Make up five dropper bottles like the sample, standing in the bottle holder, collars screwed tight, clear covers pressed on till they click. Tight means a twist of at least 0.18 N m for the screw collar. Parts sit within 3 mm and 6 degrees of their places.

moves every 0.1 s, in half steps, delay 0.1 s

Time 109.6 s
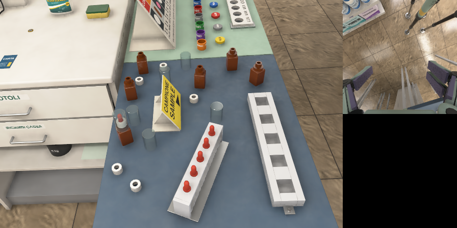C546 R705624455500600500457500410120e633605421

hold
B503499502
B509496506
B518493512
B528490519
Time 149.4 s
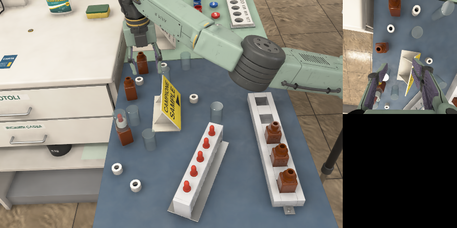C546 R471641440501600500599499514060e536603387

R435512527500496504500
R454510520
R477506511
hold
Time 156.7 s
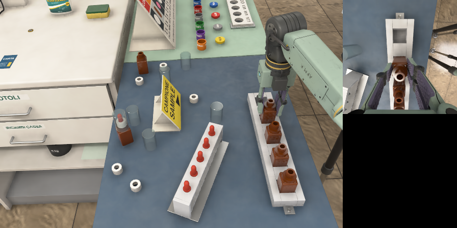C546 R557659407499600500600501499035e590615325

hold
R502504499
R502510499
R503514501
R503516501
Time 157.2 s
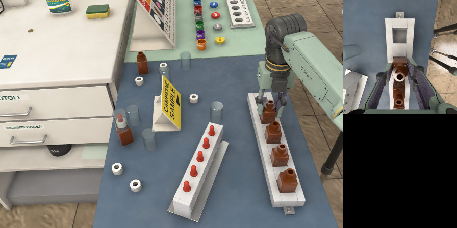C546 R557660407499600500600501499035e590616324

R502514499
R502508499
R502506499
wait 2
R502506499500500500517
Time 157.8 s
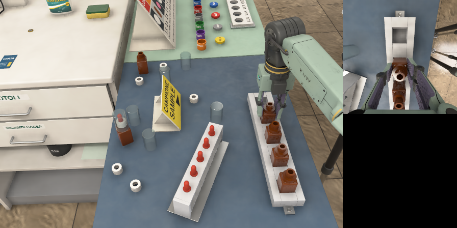C546 R557662407499600500600501499035e590617324

hold
hold
hold
R500500500
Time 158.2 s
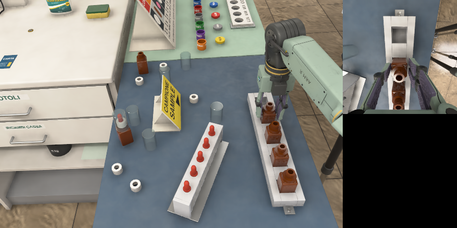C546 R558663407499600500600501499047e590617324

hold
hold
hold
R500482500
R500462500
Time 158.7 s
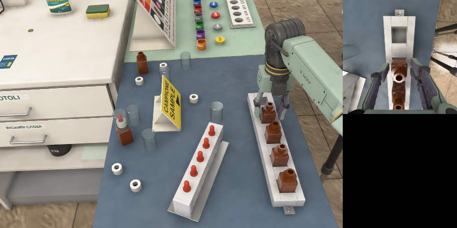C546 R558663407499600500600501499052e590617324

R500440500
R497430504499502498500
R479432517499508498500
R457444535500516500500
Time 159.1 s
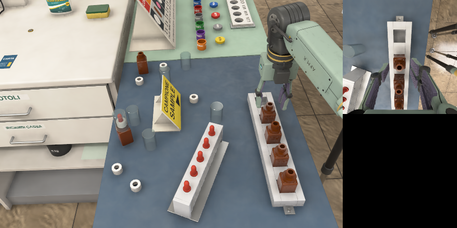C546 R558651407499600500600501498052e590612326

R440468550500524500500
R429488559500530500500
R425498561500534500500
R426500558500534500500
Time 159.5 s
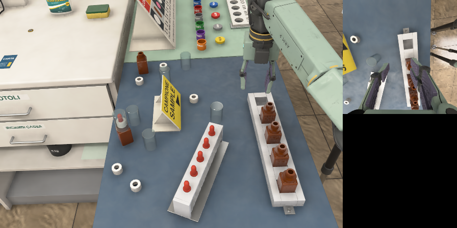C546 R546643416500600500598500482052e575606335

R428500558501532502500
R426502558501532502500
R426506558501532502500
R430508557501532502500
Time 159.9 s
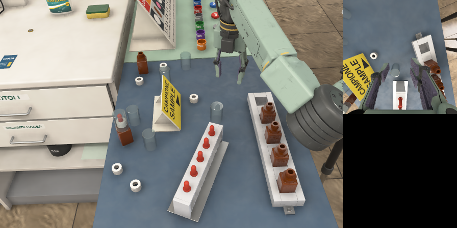C546 R530642429501600500591499458052e558606347

R431506554502532504500
R429502555502532504508
R425500557501534502500
R424500558501534502500
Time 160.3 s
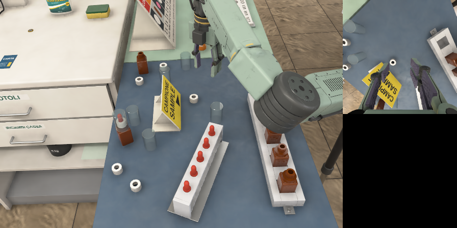C546 R514643441501600500578500438053e546609361

R422502558501532502500
R423504560499532503500
R424504562499532503500
R422502563502534504500
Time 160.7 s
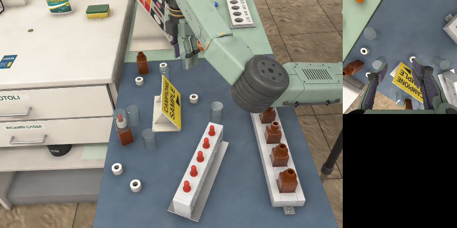C546 R500643452501600500563499422060e537610378

R424504558502532504500
R427504556501532502500
R425504557499532503500
R425504557500532504500
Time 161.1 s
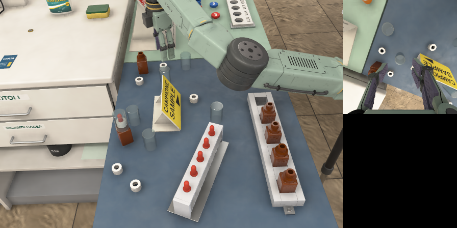C546 R483644464501600500542500409060e532611398

R432502551502530504500
R439504548502526504500
R450504538500520504500
R464502527500512504500
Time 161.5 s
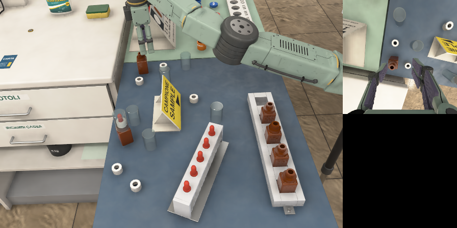C546 R466644477502600501518501402060e533611423

R478500513499508503500
Re518498547
hold
R495500498499500503500
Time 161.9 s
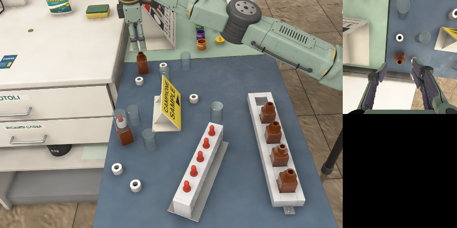C546 R462644481501600501511501401060e538611442

Re501502502
hold
hold
R500500500
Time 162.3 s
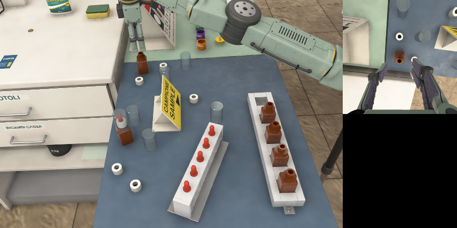C546 R461644481500600501511501401060e538611442

hold
hold
R500508500
R503518501500500500490
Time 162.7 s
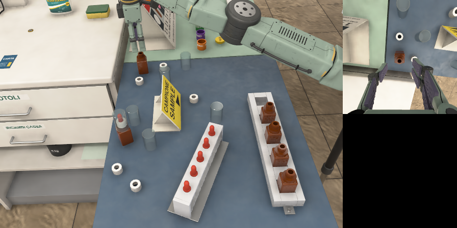C546 R461644481500600500511500401060e538611442

R502530499e475512445
R502538499e481514456
R502544499
R503548501
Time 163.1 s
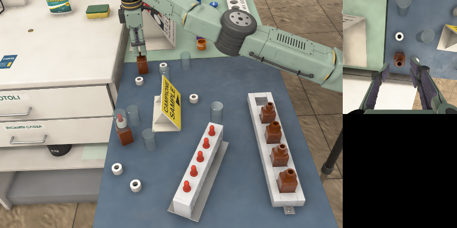C546 R462650481499600500511500401050e534614432

R499544498
R501540497
R501532497
R500522500
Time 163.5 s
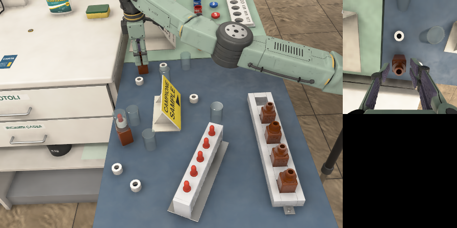C546 R462660481500600500511500401050e531619425

R498510501
hold
hold
R500500500500500500476
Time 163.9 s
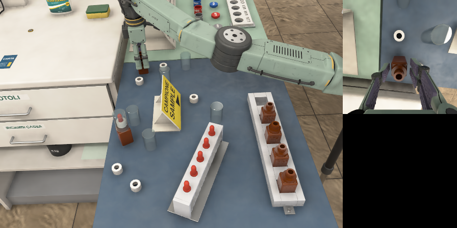C546 R462663481500600500511500401050e530620424

hold
hold
hold
hold
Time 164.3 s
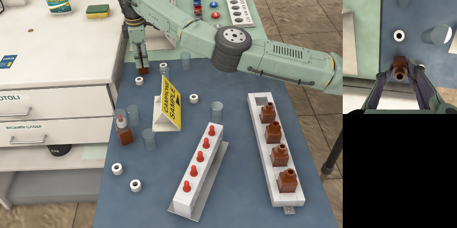C546 R462663481500600500511500401035e530620424

hold
hold
hold
hold
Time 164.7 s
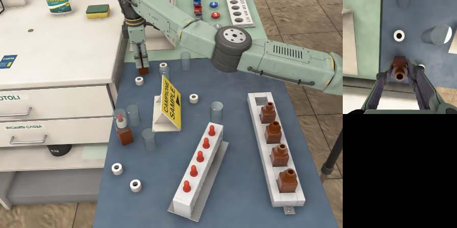C546 R462663481500600500511500401035e530620424

hold
R500482500
R500462500
R504442498
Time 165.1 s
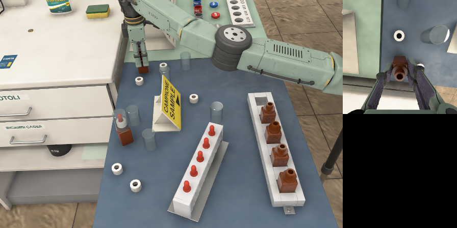C546 R462661481500600501511501401035e531620425

R510430493
R533438486500492500500
R557454476500482500500
R578470464500474500500
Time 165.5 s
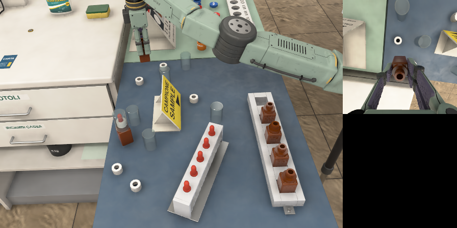C546 R467647479499600500516500401035e532613424

R591482458501470497500
R594488456500468496500
R591492458500468496500
R584498459500466496500
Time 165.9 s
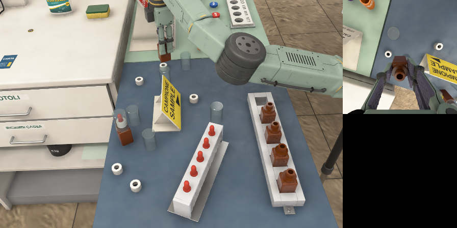C546 R486643470498600500537501407035e532610399

R577504458500464496500
R572508460499464498500
R570508461499466498500
R570506461501466497500
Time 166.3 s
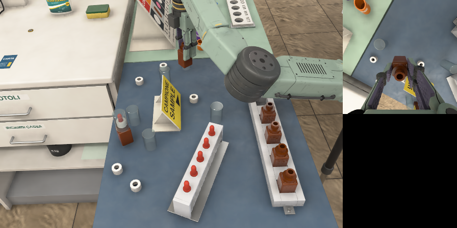C546 R503644462498600500560501420035e535609383

R569506459501464497500
R571506458499466498500
R575506461501466497500
R576506460501464497500
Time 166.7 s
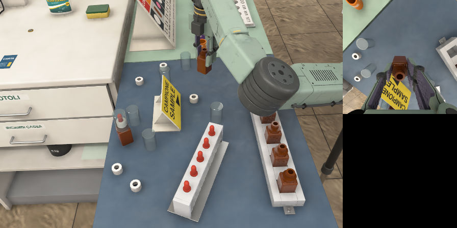C546 R516645454498600500576501435035e541607370

R573506462499464498500
R571506463499466498500
R570504461501466497500
R568506462501466497500
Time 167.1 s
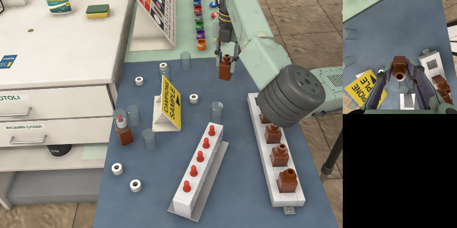C546 R532647446498600500590502457035e549604359

R568508462501466497500
R568510458499466498500
R570512448499466498500
R560518441501472497500
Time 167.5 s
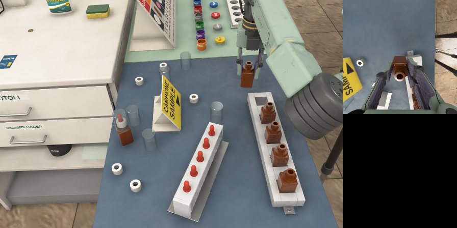C546 R547648437498600500598501482035e559602349

R548524439501478497500
R527530455499486498500
R510532480499494498500
R504522494
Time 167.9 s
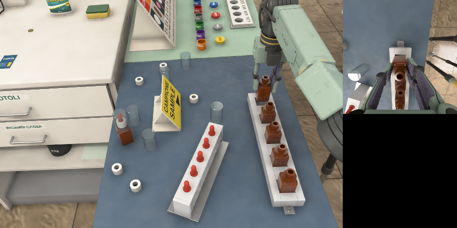C546 R557654425499600500600501499035e571606337

hold
hold
hold
R499500503
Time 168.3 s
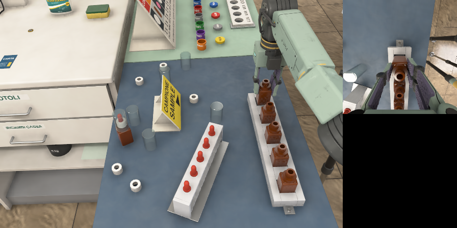C546 R558656425500600500600500499035e571607336

R498502505
R498506505
R499508503
R500508500
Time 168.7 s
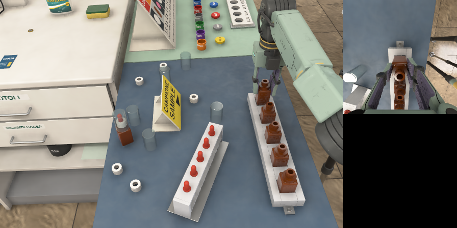C546 R557657426500600499600500499035e570607337

R500508500
R500508500
R500506500
hold
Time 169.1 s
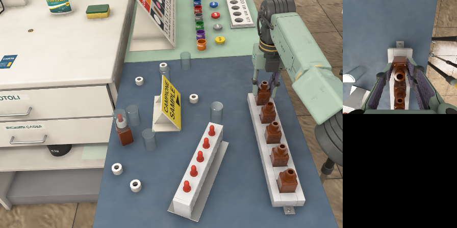C546 R557659426500600500600500499035e570607337

hold
hold
R500504500
R500506500
R500510500
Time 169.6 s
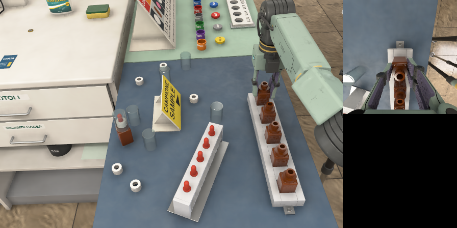C546 R557659426500600500600500499035e570608337

R500512500
R500512500
R502510499
R502506499
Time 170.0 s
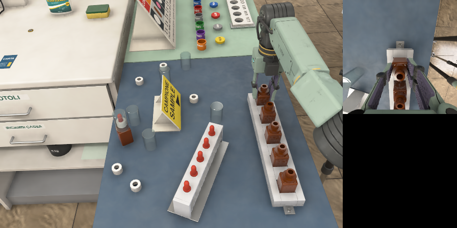C546 R557662426500600500600500499035e570609337

hold
hold
R500504500500500500517
hold
hold
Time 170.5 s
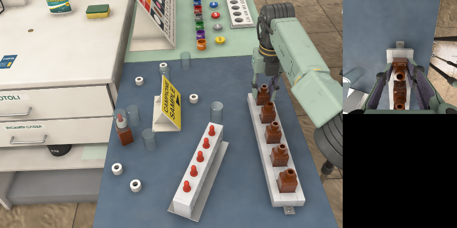C546 R558662426499600500600501499036e570609336

hold
hold
hold
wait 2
R500484500
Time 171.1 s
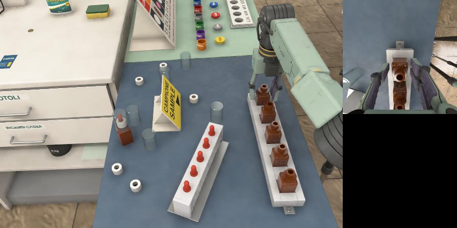C546 R558662426499600500600501499052e570609336

R502466499
R502446499
R498430496
R482428486499504498500
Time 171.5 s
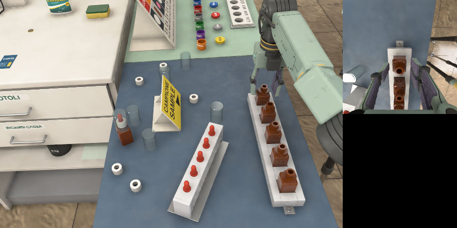C546 R558655425499600500600501499052e571607337

R465438475499508498495
R448464458500514500500
R437488444500518500500e523520478
R432500433500518500500e539506474
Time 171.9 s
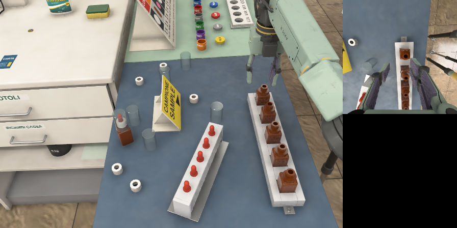C546 R553643422500600500600500495050e573607336

R431500432498518501494e548490479
R432500433498520501500e531500485
R427502433498520501490e517508489
R428504435498520501500e519492493
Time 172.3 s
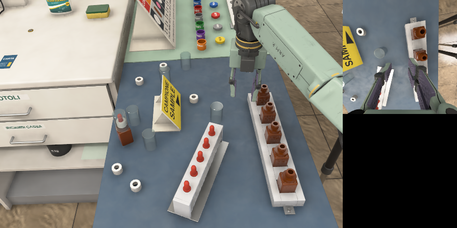C546 R536642406500600500598500478041e580608331

R432502438499518503500e519484497
R434500439499518503500e504496498
R439504448498516501500
R455512462498512501500
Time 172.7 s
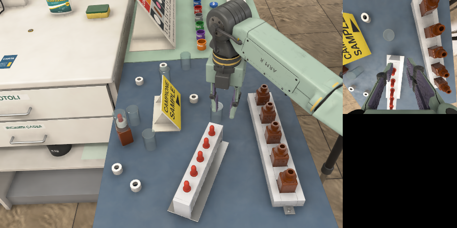C546 R522642392500600500594500465034e583607330

R474518479
R489514492499502503500
R496506497
hold
